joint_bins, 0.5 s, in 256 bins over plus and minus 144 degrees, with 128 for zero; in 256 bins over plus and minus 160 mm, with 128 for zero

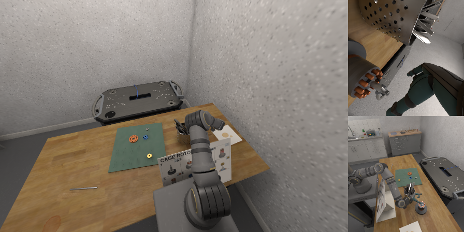R joints 8 65 -42 90 -48 -80 -27, 592 -244 172, 86 -33 -38, 36 93 1, 59, tips 13 -10 103, 12 88 104, 6 36 62. Torso joints 592. Base. Camera 17 134 817, 67 -21 -71, -30 -95 0

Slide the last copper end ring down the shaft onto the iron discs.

124 123 130 134 131 131 129 185 128 128 128 128 128 128 128 128 128 128 128 128 128
